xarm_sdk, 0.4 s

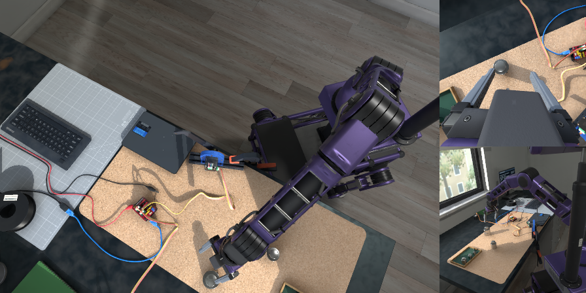R 630 362 137, 42 11 -90, 25 -97 0, 80. Camera 603 351 1020, -10 -34 -93, -96 27 0
arm.set_servo_cartesian([629.8, 361.7, 136.9, 179.9, -25.5, 14.8])
arm.set_gripper_position(845)

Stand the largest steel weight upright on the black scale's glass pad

arm.set_servo_cartesian([638.8, 404.7, 107.5, 180.2, -25.1, 17.2])
